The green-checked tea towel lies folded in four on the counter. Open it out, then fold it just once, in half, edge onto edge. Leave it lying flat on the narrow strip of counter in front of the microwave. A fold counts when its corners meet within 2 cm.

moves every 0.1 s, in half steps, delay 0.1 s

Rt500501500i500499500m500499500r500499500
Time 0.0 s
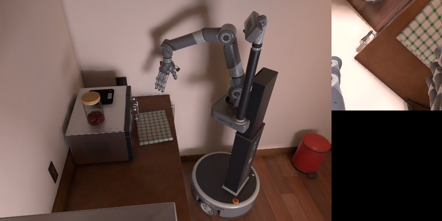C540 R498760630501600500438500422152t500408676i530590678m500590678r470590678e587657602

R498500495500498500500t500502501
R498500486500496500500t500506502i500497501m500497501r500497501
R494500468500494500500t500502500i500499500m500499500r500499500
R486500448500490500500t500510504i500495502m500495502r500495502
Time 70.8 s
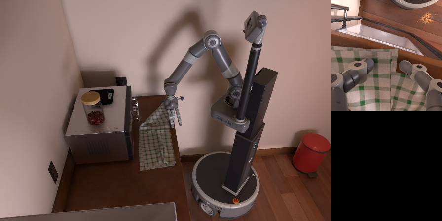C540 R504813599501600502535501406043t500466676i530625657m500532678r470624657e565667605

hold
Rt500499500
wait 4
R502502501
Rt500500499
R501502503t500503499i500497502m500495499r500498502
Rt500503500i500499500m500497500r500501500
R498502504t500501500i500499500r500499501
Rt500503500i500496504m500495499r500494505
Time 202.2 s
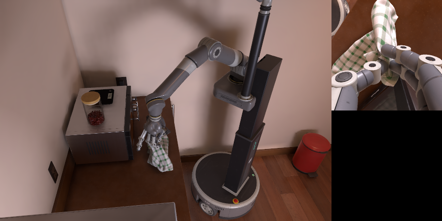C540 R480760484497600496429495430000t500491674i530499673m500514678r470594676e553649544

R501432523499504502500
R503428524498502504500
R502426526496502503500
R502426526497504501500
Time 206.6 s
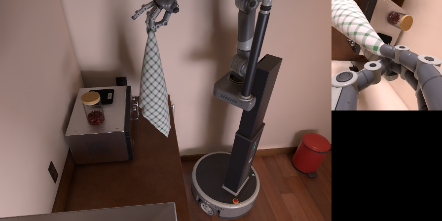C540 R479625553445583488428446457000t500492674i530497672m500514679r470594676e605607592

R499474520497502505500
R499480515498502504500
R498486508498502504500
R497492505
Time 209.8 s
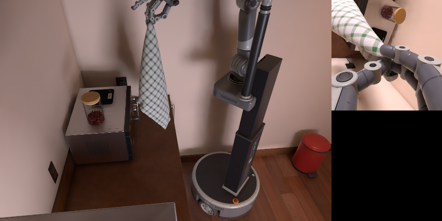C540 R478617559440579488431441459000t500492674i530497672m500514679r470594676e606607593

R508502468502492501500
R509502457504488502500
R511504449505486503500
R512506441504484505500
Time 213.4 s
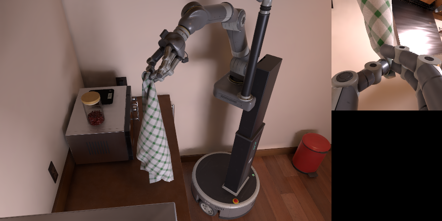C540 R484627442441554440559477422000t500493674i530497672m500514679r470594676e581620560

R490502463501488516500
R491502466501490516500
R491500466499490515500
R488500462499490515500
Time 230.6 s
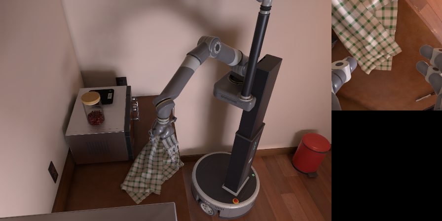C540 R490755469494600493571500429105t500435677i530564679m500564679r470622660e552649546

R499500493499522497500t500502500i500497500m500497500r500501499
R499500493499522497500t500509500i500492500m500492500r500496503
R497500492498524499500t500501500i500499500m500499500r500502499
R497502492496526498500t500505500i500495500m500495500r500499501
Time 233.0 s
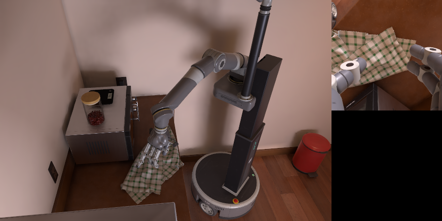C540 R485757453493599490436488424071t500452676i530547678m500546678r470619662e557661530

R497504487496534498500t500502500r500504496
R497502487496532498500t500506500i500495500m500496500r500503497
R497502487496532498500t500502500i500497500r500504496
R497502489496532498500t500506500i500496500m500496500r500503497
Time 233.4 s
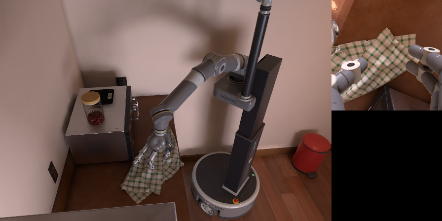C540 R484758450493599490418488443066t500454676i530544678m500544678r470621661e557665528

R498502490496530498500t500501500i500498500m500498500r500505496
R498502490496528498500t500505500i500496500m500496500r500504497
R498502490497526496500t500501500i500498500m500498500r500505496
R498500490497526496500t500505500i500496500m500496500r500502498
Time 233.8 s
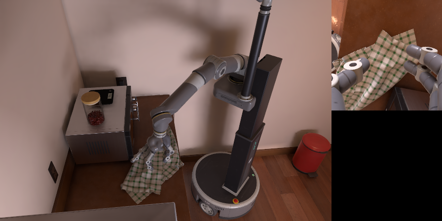C540 R482758448492599489407488465060t500458676i530541678m500541678r470622660e557668526

R498502490496524498500t500501500i500498500m500498500r500502498
R500502491496522498500t500505499i500496499m500496499r500500499
R500500491498522499500t500501500i500498500m500498500r500502498
R499500493498520499500t500505499i500497500m500497500r500502498
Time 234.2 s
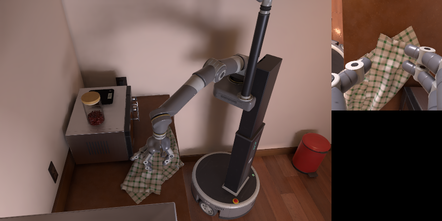C540 R482759446492599489402490483053t500461676i530537678m500538678r470622660e557672524

R498500495498516499500t500501501r500504496
R497498496498514499500t500505500i500497500m500497500r500503497
R499498497498514499500t500501500r500504496
R501500498498512499500t500505499i500496500m500496500r500504497
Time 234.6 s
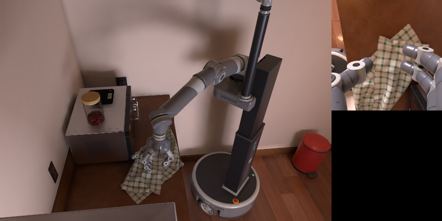C540 R481759445491599489400491497047t500464676i530535678m500535678r470620661e557674523

R501500498498508499500t500501500i500498500m500498500r500505495
R501500498498504499500t500505499i500497499m500497499r500504497
R500500500500502500500t500499500i500501500m500501500r500503497
R500500500500502500500t500499501i500500501m500500501
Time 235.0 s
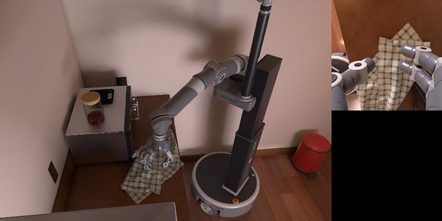C540 R481759444491599488400492504041t500467675i530532677m500532677r470623658e557674523

hold
hold
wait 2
R500506500
R500516500e504518497
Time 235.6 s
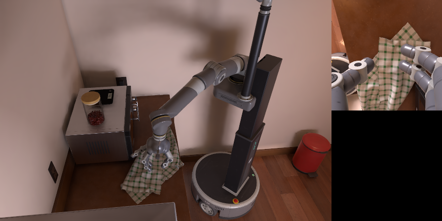C540 R481759444491599488400492505042t500466676i530532678m500532678r470625657e557675523

R502528501e504530497
R502538501e502538501
R500544500e500542500
R500550500e498546499
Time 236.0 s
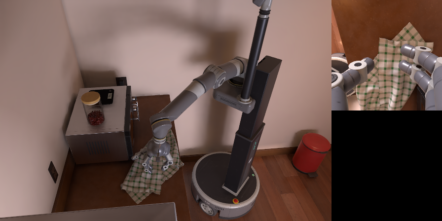C540 R481765444491599488400492505042t500466676i530532678m500532678r470625657e558681523

R500546500e500542500
R502540501e500538500
R502538501e500540500
R500540500e500542500
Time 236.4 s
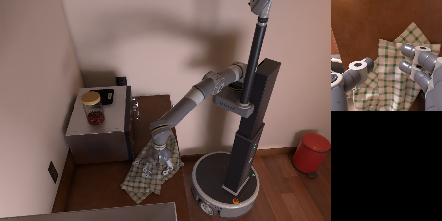C540 R481774444491599488400492505042t500466676i530532678m500532678r470625657e558690522

R500538500e500538500
R500538500e500538500
R502536501e500538500
R502538501e500538500
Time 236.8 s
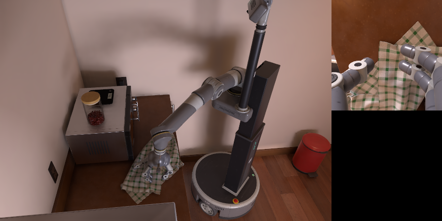C540 R481783444491599488400492505042t500466676i530532678m500532678r470625657e557699522

R500540500e500538500
R499536502e500536500
R499534502e502536501
R502534501e502538501
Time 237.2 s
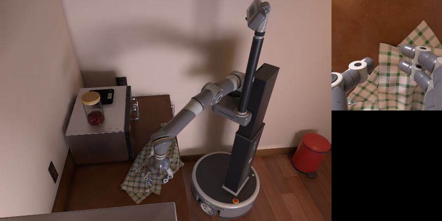C540 R481793444491599488400492505042t500466676i530532678m500532678r470625657e557707522

R502540501e500542500
R500542500e500542500
R500536500e500538500
R500524500e502534501
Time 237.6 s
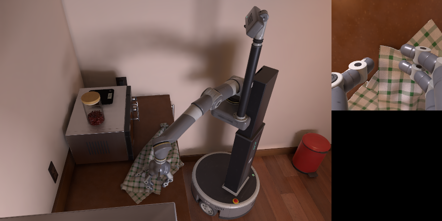C540 R481802444491599488400492505042t500466676i530532678m500532678r470625657e558716522

R502514501
hold
hold
hold
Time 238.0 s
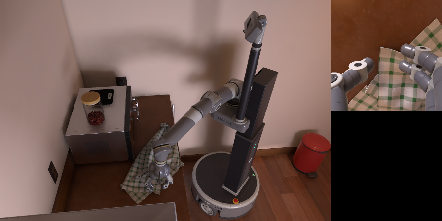C540 R481805444491599488400492505042t500466676i530532678m500532678r470625657e558720522

hold
R500500500
R500502500
R497506501
R496512503
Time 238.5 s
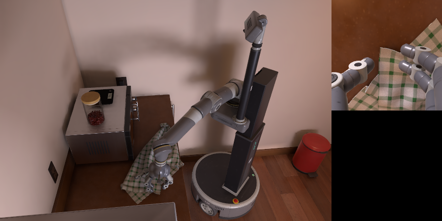C540 R481805444491599488400492505042t500466676i530532678m500532678r470625657e558721522

R496516500
R496518498
R498514499
R497508501
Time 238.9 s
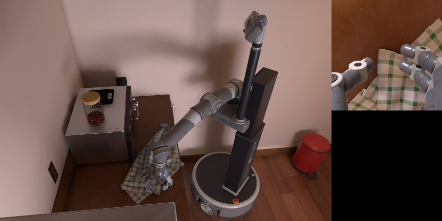C540 R480809444491599488400492505042t500466676i530532678m500532678r470625657e557724522

hold
hold
hold
hold
R502504501
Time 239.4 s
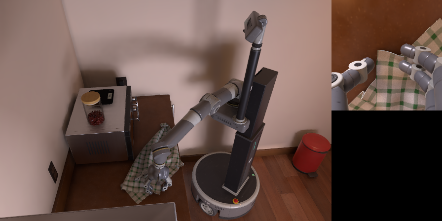C540 R480810444491599488400492505042t500466676i530532678m500532678r470625657e556724522

R500510500
R500512500
R500510500
R500506500
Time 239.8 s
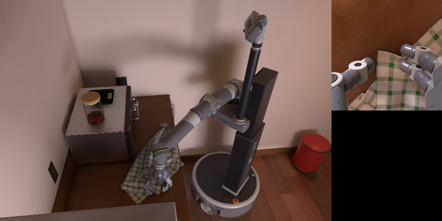C540 R480812444491599488400492505042t500466676i530532678m500532678r470625657e556725522

R500504500
R500506500
R500508500
R500500500
hold
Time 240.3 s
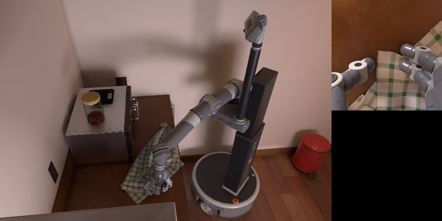C540 R480812444491599488400492505042t500466676i530532678m500532678r470625657e556726522

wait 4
R499500502t500500499
hold
R500502500
R500502500
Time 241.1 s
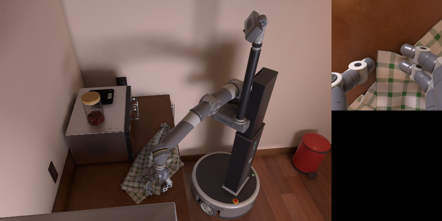C540 R480813444491599488400492505042t500466675i530532678m500532678r470625657e556725522

R500502500i500498499m500498499
R497504501t500505500i500495499m500495499r500496503
R496504500t500508499i500492498m500492498r500493506
R496502500t500512497i500490497m500490497r500493506
R495502502t500510498i500493499m500493499r500492506
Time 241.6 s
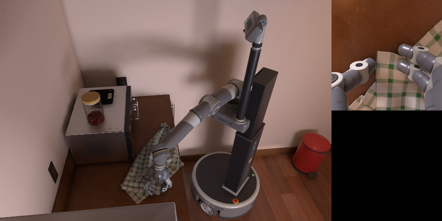C540 R480813444491599488400492505035t500469675i530528677m500528677r470622659e556726522

Rt500510498i500493499m500493499r500492506
R497500501t500505499r500492506
R496500500t500497503i500502502m500502502r500510492
Rt500496503i500503502m500503502r500511491
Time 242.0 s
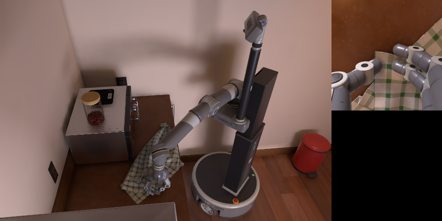C540 R479813444491599488400492505015t500480673i530518676m500519676r470612667e555727522

R497500501t500502500i500499500m500499500r500506496
R497502501t500498502i500501501m500501501r500505496
Rt500503500i500497500m500497500r500500501
R496502500t500507498i500494498m500494498r500497502
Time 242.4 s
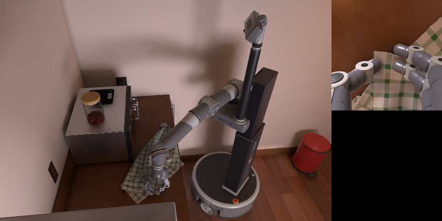C540 R478813444491599488400492505019t500478675i530521677m500521677r470623659e555729522

R496504500t500511496i500490497m500490497r500492506
R496504500t500511496i500491497m500491497r500492506
R497500501r500492506
R497498501t500505499i500496499m500496499r500492505
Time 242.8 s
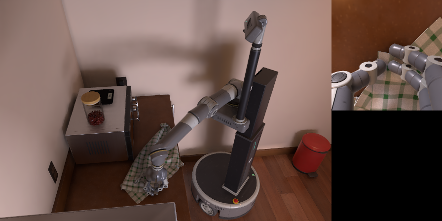C540 R477814444491599488400492505000t500488672i530511675m500512675r470615664e554730522

R496500500t500502500i500498500m500498500r500492505
Rt500500501i500499501m500499501r500492505
R497502501t500496505i500503504m500502504r500516488
Ri500502503m500501503
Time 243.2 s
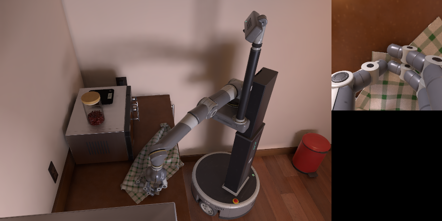C540 R476814444491599488400492505000t500489672i530509675m500511675r470606670e553732522

Rt500498503i500500502m500500502r500516488
R498504499t500501502i500497501m500496501
R500506500t500502501i500496500
R500506500i500495500m500495500
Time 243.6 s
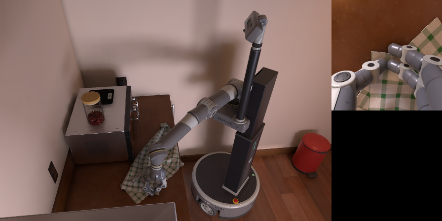C540 R476813444491599488400492505000t500489675i530510678m500510678r470625657e553732523

R500506500t500503501i500495500m500494500
Rt500504500i500495500m500494499
Rt500504500m500494499
Rt500502499i500498499m500495498
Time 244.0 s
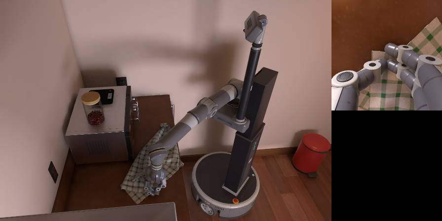C540 R476813444491599488400492505000t500490676i530505678m500508680r470625657e553732523

Rt500508497i500495498m500490496r500496504
Rt500512494i500492496m500486494r500493506
R500500500t500511495i500494497m500488495
R502498501502500501500t500504498i500503500m500495497r500499501
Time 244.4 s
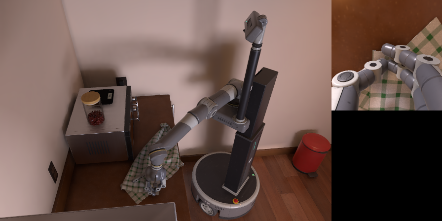C540 R476813444491599488400492505000t500492676i530498675m500508680r470620661e553732523

R506498501t500495500i500514503m500503498r500504496
R509494500t500491500i500517503m500506498r500506495
R509494500t500492500i500512502m500505499
R509498500t500490501i500511501m500508500r500505496
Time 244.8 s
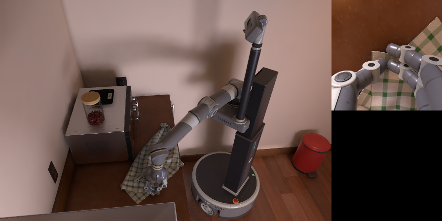C540 R477812444491599489401491505001t500487675i530510677m500512678r470621660e554730522

R510500498501500503500r500502498
R512500499t500491500i500509500m500509500
R512500499501500503500r500501499
R509500500500500504500t500491500i500509500m500509500
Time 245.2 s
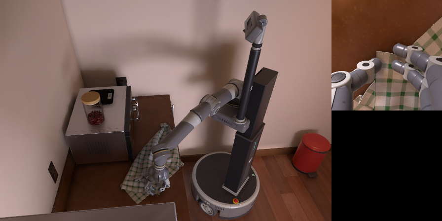C540 R479812444489599489401490505018t500478676i530520678m500520678r470623659e556726522

R509500500t500494500i500506500m500506500r500503497
R506500501501500503500t500490500i500509500m500508500
R502502501t500491500i500506500m500506500
Rt500491500
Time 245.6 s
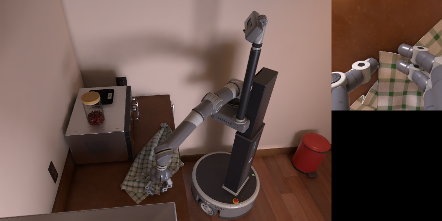C540 R481812444487599489401487505034t500471676i530529678m500528678r470622659e559722521

R502502501t500492500
hold
Rt500495501
hold
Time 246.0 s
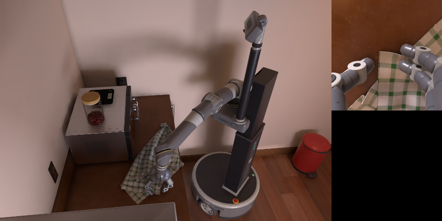C540 R481812444487599489401487505044t500465675i530531678m500532678r470622659e559722521

R502506501
hold
R500500500
Rt500498501
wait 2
Rt500500501
hold
Rt500501501
R500502500
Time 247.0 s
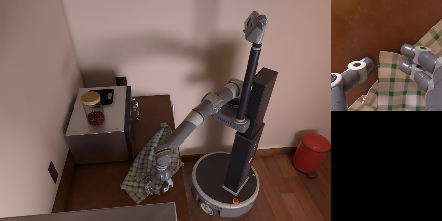C540 R481812444487599490401488505043t500465677i530531678m500532678r470622659e559722521

R500504500
Rt500501500
hold
Rt500501500
R498506499
hold
Rt500501500
R497504501
Rt500501499
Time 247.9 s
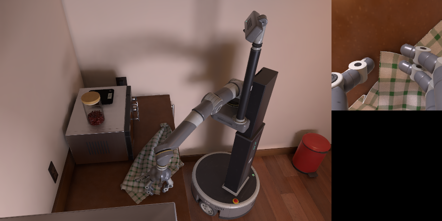C540 R481812444488599490401488504042t500466676i530531678m500532678r470622659e559723521

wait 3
R496494503
R493486505497500501500t500502500
R490480506496498498500t500501500
R490482511497496496500
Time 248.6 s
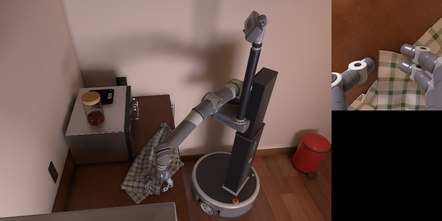C540 R481811444487599489401488505042t500466675i530531678m500532678r470622659e559721521

R485490515498494495500t500499500
R482496518497494492500
R478498520498492490500
R477500522498490490500
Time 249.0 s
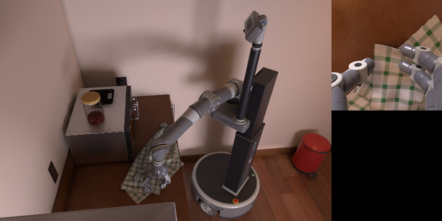C540 R478808447491599487400491502041t500467675i530532678m500532678r470622659e555722524

R480500521497492492500
R484502519497494494500
R492504512497496496500
R495508506498496499500
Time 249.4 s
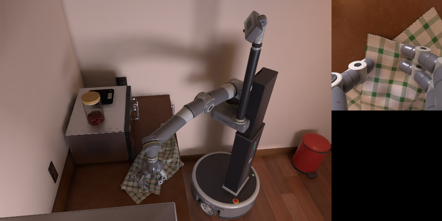C540 R474809451498599485400497495042t500466675i530532678m500532678r470622659e549727528

R498510504
R496508503
R496504503501500498500
R499502502
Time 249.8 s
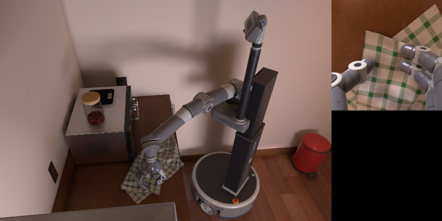C540 R472811452500599484400498493042t500466675i530532678m500532678r470622659e548727529

R502500501500500500500
hold
hold
hold
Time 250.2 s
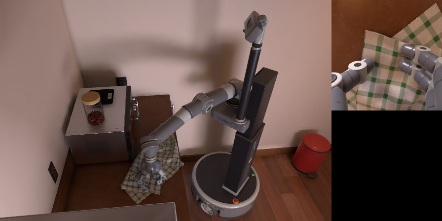C540 R472811453500599484400499493042t500466675i530532678m500532678r470622659e548728529

R500504500
R500508500
R500508500
R500506500
